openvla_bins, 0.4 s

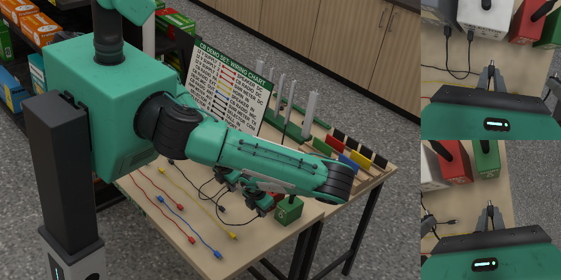R 178 251 1716, 20 63 75, 64 49 -59, 14. L 77 173 1812, 20 63 75, 65 49 -58, 14. Base. Camera 1335, 7 -79 -60

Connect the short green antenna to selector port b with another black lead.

129 129 127 128 128 128 0 129 129 127 128 128 128 0 128 128 128
